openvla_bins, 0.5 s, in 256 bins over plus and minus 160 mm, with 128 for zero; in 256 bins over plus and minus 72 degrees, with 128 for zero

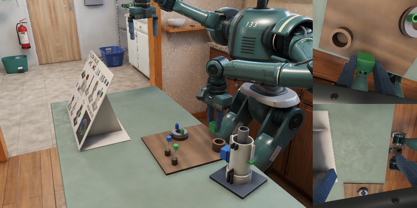R -55 -307 1225, 3 92 40, 81 -26 53, 110. L 206 68 982, 3 91 42, -50 -35 79, 31. Base. Camera 546, -3 -91 -40

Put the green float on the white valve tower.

128 128 128 128 128 128 255 141 104 53 127 87 109 0 128 128 128
